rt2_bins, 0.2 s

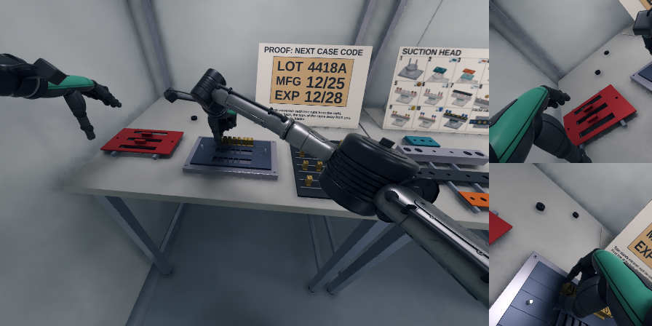R 684 50 38, 0 0 -100, 99 -17 0, 16, tips 15 25 124, 15 69 125, 6 43 72, -10 40 65, -22 39 59. L 612 332 150, 24 -4 -97, -96 15 -24, 96, tips 15 12 123, 21 -106 124, 4 -106 125, -13 -107 122, -28 -104 102. Base. Camera 181 -4 373, 74 -4 -67, -5 -100 1

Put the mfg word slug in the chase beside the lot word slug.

0 128 126 138 128 128 128 213 128 128 128 128 128 128 128 128 129 128 128 129 128 128 128 128 128 128 128 128 128 0 128 128 128 128 128 128 128 128 128 128 128 128 128 128 128 128 128 128
